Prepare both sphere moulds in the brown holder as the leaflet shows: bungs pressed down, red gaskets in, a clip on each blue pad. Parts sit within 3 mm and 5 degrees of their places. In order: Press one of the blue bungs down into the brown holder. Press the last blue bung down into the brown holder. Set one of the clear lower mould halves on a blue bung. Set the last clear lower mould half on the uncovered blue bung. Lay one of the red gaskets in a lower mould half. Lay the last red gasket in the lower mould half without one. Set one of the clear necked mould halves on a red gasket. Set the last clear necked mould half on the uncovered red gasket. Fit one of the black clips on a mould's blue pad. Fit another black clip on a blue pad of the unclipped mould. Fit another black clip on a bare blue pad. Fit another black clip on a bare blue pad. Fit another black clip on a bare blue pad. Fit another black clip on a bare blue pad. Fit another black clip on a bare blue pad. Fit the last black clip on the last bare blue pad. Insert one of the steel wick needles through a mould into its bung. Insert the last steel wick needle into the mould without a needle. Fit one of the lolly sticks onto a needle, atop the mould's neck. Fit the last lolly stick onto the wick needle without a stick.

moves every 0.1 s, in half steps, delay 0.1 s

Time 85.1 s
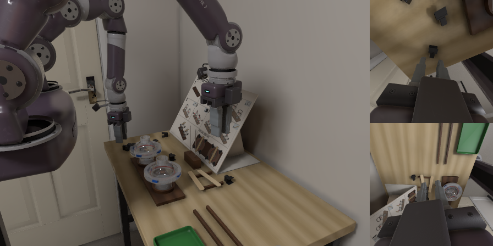C521 R523566404501600500421501438020e474463382 L437611496501600500475500403028e437484496

L499512498
L499524498503502501500
L499528498
L499530498
L499526498
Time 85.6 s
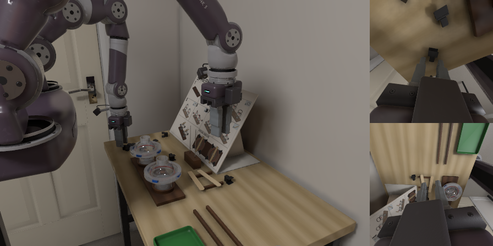C521 R523566404501600500421501438020e474463382 L438616495500600501474501404028e439489496

L499522498
L497512499
hold
hold
L499498498500500500472
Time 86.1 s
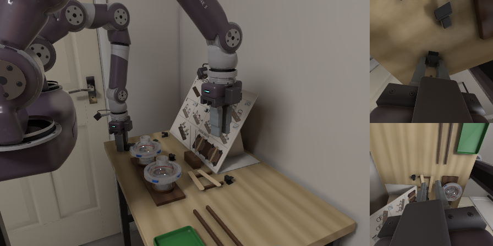C521 R523566404501600500421501438020e474463382 L437621495500600501474501404028e440494498

hold
hold
hold
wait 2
L499478498
L499456498
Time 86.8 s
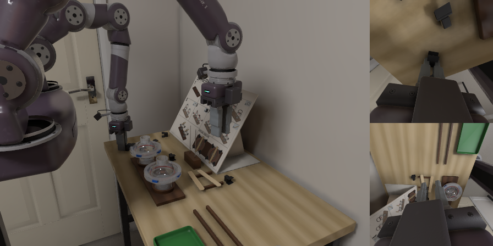C521 R523566404501600500421501438020e474463382 L437620495500600501474501404011e440492497

L499436498
L500424494500502500500
L500418474
L503420451498504501500
L510446424498504501500
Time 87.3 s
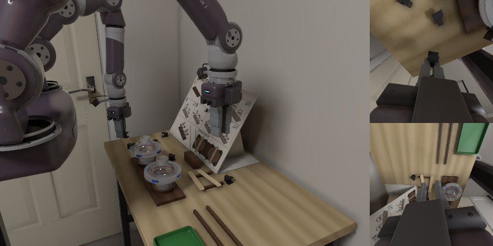C521 R523566404501600500421500438020e475463382 L438602492500600501473501404011e435473487

L512474404498504501500
L513492397498504501500
L517496395497504499500
L524498397497504499500
L531498398497504499500
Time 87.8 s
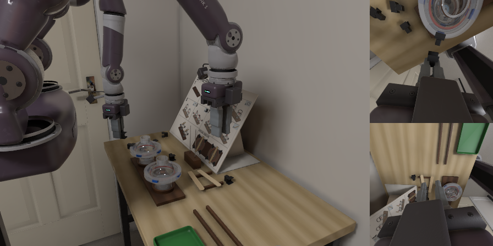C521 R523566404501600500421500438020e475463382 L442596467500600502469501405011e444469463

L541500401497504499500
L548500408497504499500
L552498413
Re500504500 L557500418497504499500e525504429
L553514424
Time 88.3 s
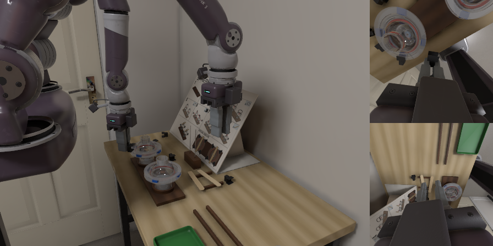C521 R523566404501600500421501438020e475463382 L453597444500600501467501406011e448470443

L548528432497504499500
L531534459
L515532485
L506520498
hold
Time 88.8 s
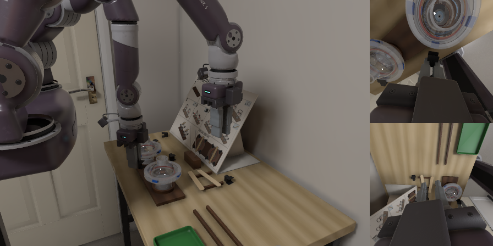C521 R523566404501600500421501438020e474464382 L462604431500600501464500407011e454478432

hold
hold
hold
hold
L496500502
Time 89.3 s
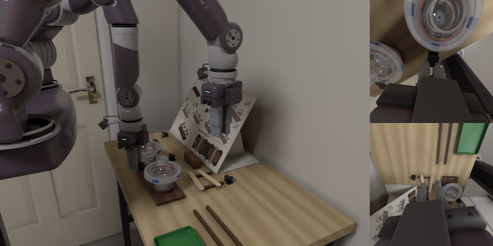C521 R523566404501600500421501438020e474464382 L462605431500600500465500407011e454479432

hold
L496498502500500500500
hold
L498500501
hold
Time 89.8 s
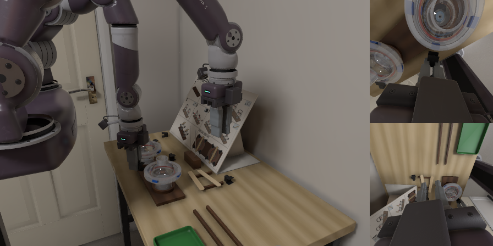C521 R523566404501600500421501438020e474464382 L462605431500600500464500407011e454479433

hold
L498498501
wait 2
L507498497
L515500494
L517500493
L515500494
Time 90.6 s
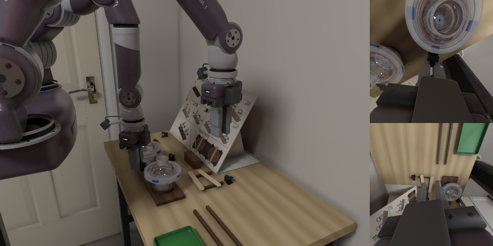C521 R523566404501600500421501438020e474464382 L464606430500600500464500407011e456479432

L513502495
L507502497
L504500498
hold
hold
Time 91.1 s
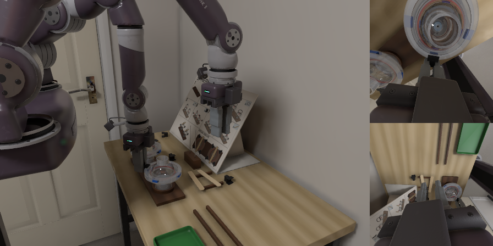C521 R523566404501600500421501438020e474464382 L466606429500600500464500407011e458480431

hold
L500500500
L498498501
L496498502
L496498502502500499517
hold
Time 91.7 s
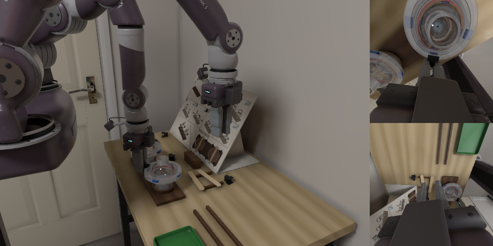C521 R523566404501600500421501438020e474464382 L466606429500600500464500407011e458479431

hold
hold
hold
hold
L494474502500500500500
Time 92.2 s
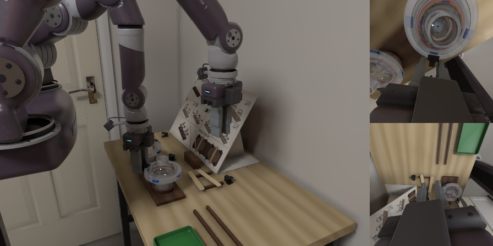C521 R523566404501600500421501438020e474464382 L466606429500600500464500407028e458479431

L494452507500502500500
L511454521500512500500
L532470541500522500500
L551484561500526500500
L561494572500528500500
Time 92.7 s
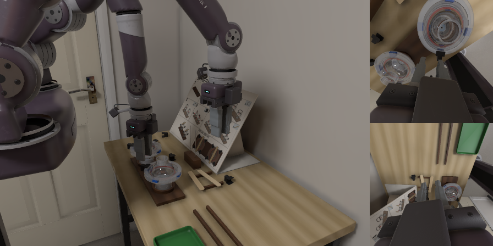C521 R523566404501600500421501438020e474464382 L472597437500600499452499412028e455472440

L557502580502530499500
L548504584502532499500
L538504590502532499500
L527502595502530499500
L517506597502530499500
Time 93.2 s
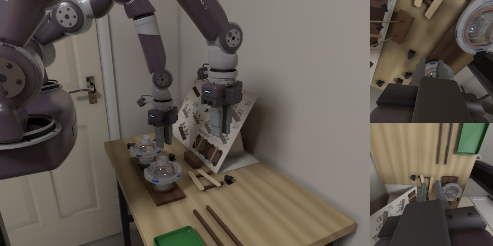C521 R523566404501600500421501438020e474463382 L484598457499600499431499427028e458476453

L512514595501532497500
L507538573502532499500
L503558544502530499500
L501556519502520499500
L498542505502510499500
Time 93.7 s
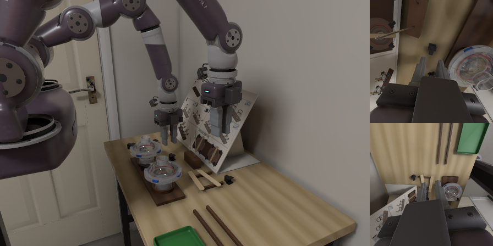C521 R523566404501600500421501438020e474463382 L487607476499600499414499449028e460484468

L497522499
hold
hold
hold
Re497512499 L500510500
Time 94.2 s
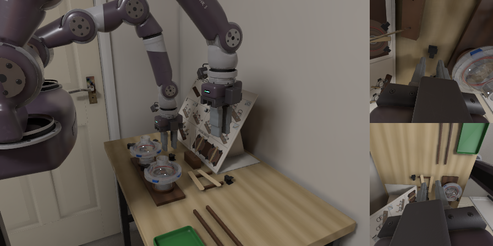C521 R523566404501600500421501438020e474463382 L487612476499600500413499451028e462489469

L499522498501500497500
L497528499
L497528499
L497528499
L497522499
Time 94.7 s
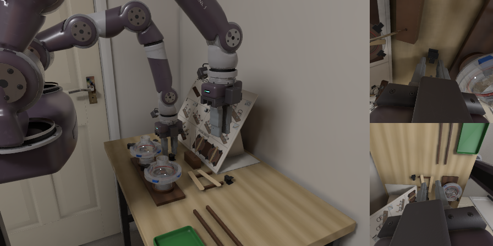C521 R523566404501600500421501438020e473464382 L487618476500600500413500451028e463494469

L497512499
hold
hold
hold
L500498500500500500472
hold
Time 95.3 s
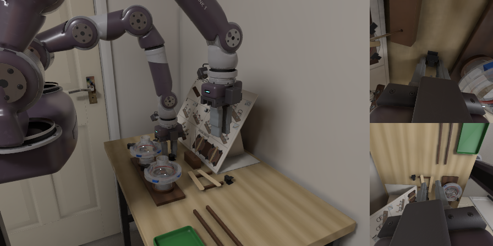C521 R523566404501600500421501438020e473465382 L487621476500600500413500451028e464497469

hold
hold
hold
hold
L497478499
L498458501500504500500
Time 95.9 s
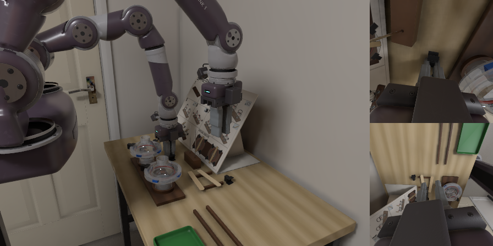C521 R523566404501600500421501438020e473465382 L487620476500600500413500451011e464497469

L497456508500520500500
L494464518500536500500
L492468534500548500500
L490470543500556500500
L479472537500558500500
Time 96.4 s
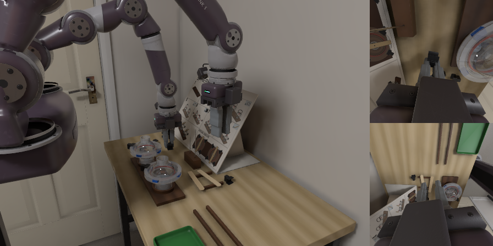C521 R523566404501600500421501438020e473465382 L486610481501600500402501478011e460489471

L470472521501558502500
L460474502501556502500
L455480491500552500500
L462494488500540500500
L475506491500524500500
